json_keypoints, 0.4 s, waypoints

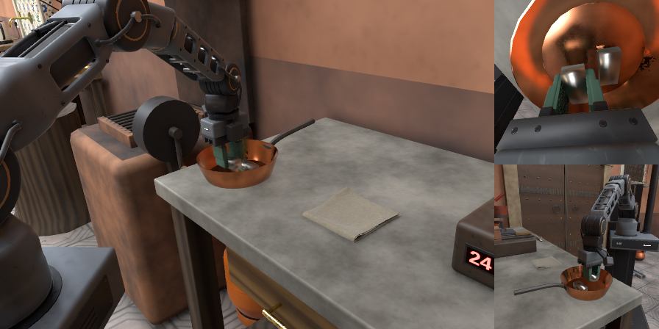R 618 -182 50, 0 0 -100, 71 -70 0, 27. Camera -303 -388 452, 90 16 -41, 14 -99 -8
{"arm": {"points": [617.9, -181.5, 170.0, 601.0, -164.9, 50.0, 634.7, -198.3, 50.0]}}

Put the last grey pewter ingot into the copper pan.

{"arm": {"points": [618.1, -180.4, 162.8, 611.9, -174.0, 42.7, 626.0, -188.1, 42.9]}}
